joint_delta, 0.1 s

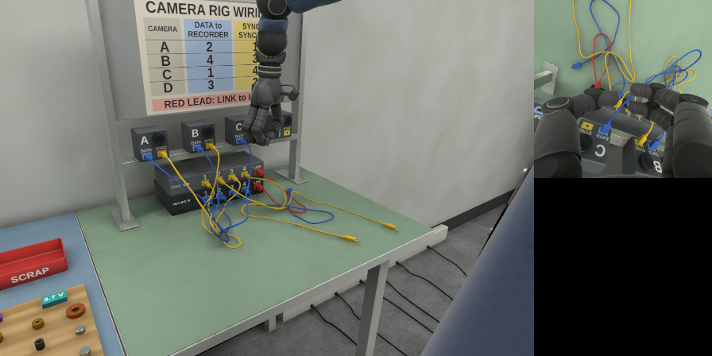R joints 115 27 -122 92 -66 19 39, 856 -161 1019, 5 3 -100, -43 91 0, 14, tips 0 -17 156, 15 19 158, -15 19 158. Torso joints 705. Base. Camera 63 336 1296, 78 -50 -38, -53 -85 2

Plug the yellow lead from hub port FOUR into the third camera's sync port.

R530522472558527512320508t500495503i500502502m500504502 B500500500
